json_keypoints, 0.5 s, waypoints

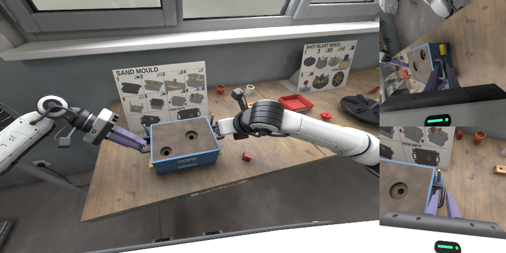R 476 -175 102, 55 9 -83, 13 -99 -2, 22. L 435 152 102, -7 -69 -72, -6 72 -69, 22. Base. Head -6 48. Camera 149 -8 513, 66 -7 -75, -10 -99 0
{"right": {"points": [409.6, -185.6, 201.5, 472.9, -154.5, 102.3, 478.5, -196.2, 101.6]}, "left": {"points": [443.7, 234.6, 188.1, 434.0, 166.8, 87.4, 436.5, 136.4, 116.4]}, "base": [0.0, 0.0, 0.000], "head": [-0.104, 0.846]}

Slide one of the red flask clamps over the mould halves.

{"right": {"points": [401.2, -186.6, 213.4, 464.3, -151.9, 114.3, 470.8, -201.1, 113.6]}, "left": {"points": [442.5, 243.3, 199.7, 432.5, 177.6, 96.7, 435.7, 141.9, 131.1]}, "base": [0.0, -0.1, 0.000]}
